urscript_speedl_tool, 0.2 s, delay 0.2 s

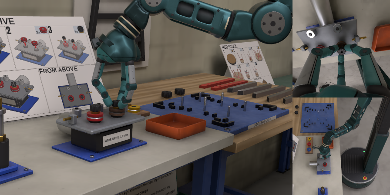R -54 250 1097, 0 100 0, 98 0 18, 20, tips 0 -18 153, 17 10 153, -16 9 153. Camera 356, 1 21 98, 100 -6 0

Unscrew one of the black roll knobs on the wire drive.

speedl(in_tool([0.001, -0.002, 0.001, -0.02, 0.02, -2.09]), a=5)
rq_move(252)
set_thumb([0.000, 0.076, -0.046])
set_index([-0.096, -0.055, -0.070])
set_middle([0.097, -0.054, -0.070])
